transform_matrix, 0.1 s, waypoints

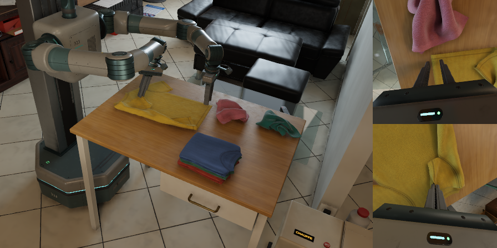R 423 32 794, -17 -30 -94, -47 -81 34, 2. L 726 169 793, 0 -1 -100, 9 -100 1, 32. Base. Camera 1188 -1152 1728, -31 72 -62, 89 45 7
right matrix: 0.867 -0.469 -0.169 0.423 -0.499 -0.815 -0.296 0.032 0.001 0.341 -0.940 0.794; gripper: 0.002
left matrix: 0.996 0.093 0.000 0.726 0.093 -0.996 -0.006 0.169 -0.001 0.005 -1.000 0.793; gripper: 0.032
base: 0.000 0.000 0.000

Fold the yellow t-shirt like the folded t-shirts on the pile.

right matrix: 0.873 -0.457 -0.171 0.423 -0.488 -0.822 -0.293 0.032 -0.006 0.339 -0.941 0.794; gripper: 0.000
left matrix: 0.976 0.216 0.000 0.719 0.216 -0.976 -0.006 0.138 -0.001 0.005 -1.000 0.819
